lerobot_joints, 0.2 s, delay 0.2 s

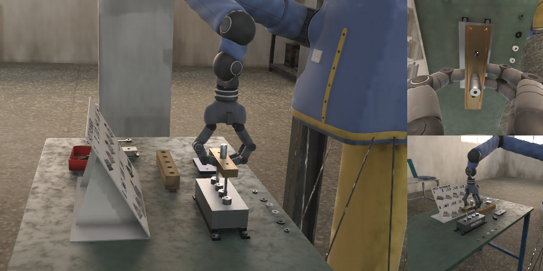R joints 108 -2 -106 99 -70 16 23, 625 231 153, -2 0 -100, -98 19 2, 32, tips 0 -28 158, 15 26 160, -15 26 160. Torso joints 725. Base. Camera 1184 1355 604, -39 -88 -29, -92 39 5
{"j1.pos": 107.7, "j2.pos": -2.0, "j3.pos": -106.5, "j4.pos": 99.4, "j5.pos": -70.4, "j6.pos": 15.5, "j7.pos": 22.5, "grip.pos": 21, "thumb_x.pos": 0.0, "thumb_y.pos": -27.9, "thumb_z.pos": 158.4, "index_x.pos": 15.2, "index_y.pos": 26.2, "index_z.pos": 160.1, "middle_x.pos": -15.2, "middle_y.pos": 26.3, "middle_z.pos": 160.0, "t1.pos": 724.7, "forward.pos": 0.0, "left.pos": 0.0, "turn_left.pos": 0.0}

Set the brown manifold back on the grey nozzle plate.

{"j1.pos": 107.5, "j2.pos": -1.9, "j3.pos": -106.5, "j4.pos": 99.5, "j5.pos": -70.4, "j6.pos": 15.2, "j7.pos": 22.6, "grip.pos": 11, "thumb_x.pos": 0.0, "thumb_y.pos": -11.7, "thumb_z.pos": 149.7, "index_x.pos": 15.2, "index_y.pos": 11.1, "index_z.pos": 153.4, "middle_x.pos": -15.2, "middle_y.pos": 11.4, "middle_z.pos": 153.0, "t1.pos": 725.1, "forward.pos": 0.0, "left.pos": 0.0, "turn_left.pos": 0.0}
